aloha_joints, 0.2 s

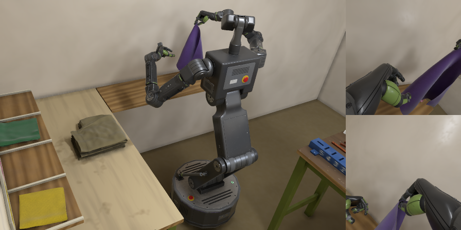R joints 87 41 -50 118 62 -66 58, 490 -37 503, 34 52 -78, 80 29 53, 0, tips 13 37 125, 17 49 125, 7 45 63, -10 43 56, -22 42 51. L joints 23 37 -9 109 92 -53 32, 491 127 308, -7 -94 -33, -98 13 -16, 21, tips 15 -22 125, 15 -72 125, 6 -44 74, -10 -40 66, -21 -39 59. Torso joints 471. Base. Camera -1270 1175 1272, 68 -43 -59, -47 -88 9
[0.402, 0.652, -0.159, 1.899, 1.606, -0.925, 0.553, 0.22, 0.015, -0.022, 0.125, 0.015, -0.072, 0.125, 0.006, -0.044, 0.074, -0.010, -0.040, 0.066, -0.021, -0.039, 0.059, 1.516, 0.712, -0.880, 2.055, 1.075, -1.153, 1.011, 0.00, 0.013, 0.037, 0.125, 0.017, 0.049, 0.125, 0.007, 0.045, 0.063, -0.010, 0.043, 0.056, -0.022, 0.042, 0.051, 0.471, 0.000, 0.000, 0.000]

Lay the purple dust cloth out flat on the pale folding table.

[0.381, 0.644, -0.166, 1.908, 1.583, -0.904, 0.584, 0.21, 0.015, -0.021, 0.124, 0.015, -0.072, 0.125, 0.006, -0.043, 0.074, -0.010, -0.040, 0.066, -0.021, -0.039, 0.059, 1.517, 0.712, -0.881, 2.054, 1.075, -1.155, 1.009, 0.00, 0.016, 0.051, 0.121, 0.019, 0.037, 0.120, 0.007, 0.044, 0.063, -0.010, 0.043, 0.055, -0.021, 0.041, 0.052, 0.471, 0.000, 0.000, 0.000]
